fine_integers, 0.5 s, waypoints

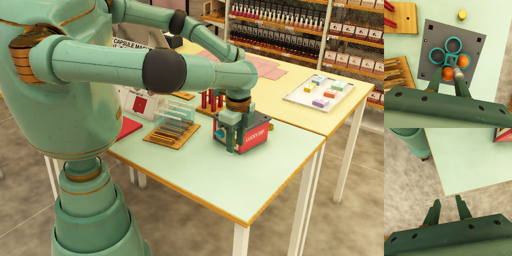R 507 -131 222, 0 0 -100, 61 80 0, 37. L 528 209 154, 11 11 -99, 68 -73 0, 30. Base. Camera 437 -1048 831, -5 85 -52, 100 5 0
50722,-13050,22247,10028,29751,-26,3657,52783,20939,15427,-28590,-11259,-2272,2973,0,0,0

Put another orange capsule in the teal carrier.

50712,-13033,22253,10028,29750,-25,3657,52601,20967,14804,-28587,-11264,-2267,2405,-7,15,-4
